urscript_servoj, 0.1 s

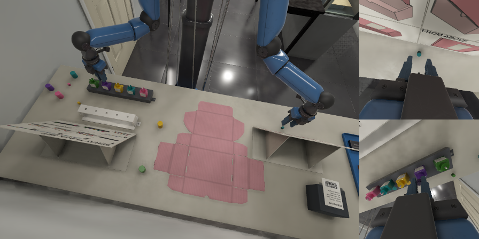R joints 42 -6 107 0 -100 -28, 314 -427 123, 0 0 -100, -25 -97 0, 13. L joints 56 17 67 0 -84 -55, 334 588 57, 0 0 -100, 1 -100 0, 36. Torso joints 845. Base. Camera 814 37 827, -44 -3 -90, -18 98 6
servoj([0.7402, -0.1097, 1.8633, 0.0047, -1.7539, -0.4871]) # right
rq_move(219) # right
servoj([0.9726, 0.2881, 1.1759, 0.0013, -1.4619, -0.9630]) # left
rq_move(157) # left
set_torso([0.845])
set_base([0.000, 0.000, 0.0000])

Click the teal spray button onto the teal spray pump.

servoj([0.7487, -0.1096, 1.8597, -0.0019, -1.7498, -0.4966]) # right
rq_move(236) # right
servoj([0.9729, 0.2933, 1.1682, 0.0013, -1.4580, -0.9635]) # left
